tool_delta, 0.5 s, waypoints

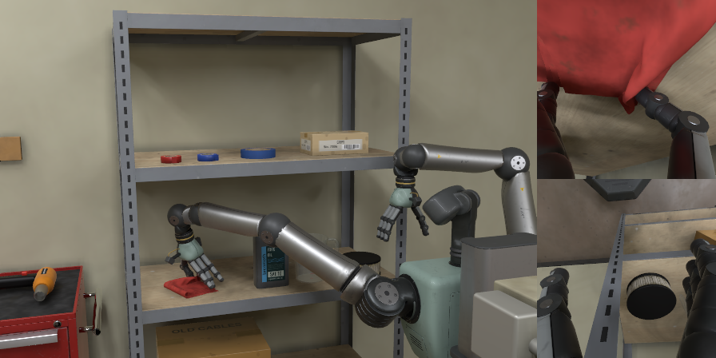R 420 434 1685, 0 100 0, -96 0 -27, 126, tips 0 -75 145, 23 74 147, 0 74 147, -23 74 147. L -249 606 1771, 18 97 18, -74 1 67, 81, tips 0 18 143, 23 -102 130, 0 -81 144, -23 -102 130. Camera 623, 0 15 99, 100 1 0

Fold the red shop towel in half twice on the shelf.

R500501500500500500500 L502500504502500499494t500493503i500498498m500500499r500498498
